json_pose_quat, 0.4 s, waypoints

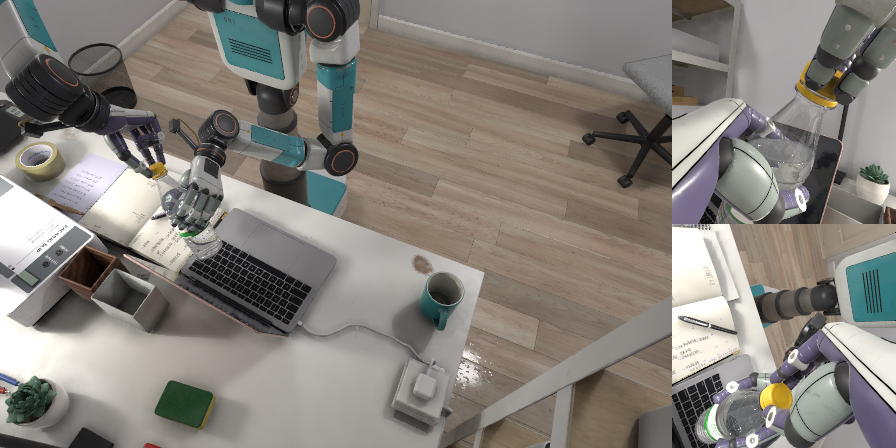R 485 23 287, 14 48 -87, -92 -27 -30, 22, tips 14 26 122, 24 61 123, 6 66 122, -8 29 70, -16 30 60. L 521 69 192, 85 -22 -48, -46 -76 -46, 42, tips 16 -21 122, 21 -80 123, 4 -76 123, -12 -81 120, -28 -80 107. Camera 842 544 898, -52 -21 -83, -40 92 2
{"right": {"position": [0.485, 0.023, 0.287], "rotation": [0.246, -0.792, 0.553, 0.084], "gripper": 0.022, "thumb": [0.014, 0.026, 0.122], "index": [0.024, 0.061, 0.123], "middle": [0.006, 0.066, 0.122], "ring": [-0.008, 0.029, 0.070], "little": [-0.016, 0.030, 0.060]}, "left": {"position": [0.521, 0.069, 0.192], "rotation": [0.076, -0.790, 0.341, -0.503], "gripper": 0.042, "thumb": [0.016, -0.021, 0.122], "index": [0.021, -0.080, 0.123], "middle": [0.004, -0.076, 0.123], "ring": [-0.012, -0.081, 0.120], "little": [-0.028, -0.080, 0.107]}}

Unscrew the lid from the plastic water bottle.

{"right": {"position": [0.485, 0.023, 0.288], "rotation": [0.245, -0.792, 0.553, 0.084], "gripper": 0.025, "thumb": [0.015, 0.025, 0.121], "index": [0.024, 0.064, 0.123], "middle": [0.006, 0.067, 0.122], "ring": [-0.008, 0.029, 0.072], "little": [-0.016, 0.031, 0.063]}, "left": {"position": [0.520, 0.068, 0.193], "rotation": [0.079, -0.792, 0.338, -0.502], "gripper": 0.028, "thumb": [0.019, -0.063, 0.103], "index": [0.021, -0.064, 0.121], "middle": [0.004, -0.066, 0.121], "ring": [-0.013, -0.075, 0.119], "little": [-0.027, -0.078, 0.108]}}
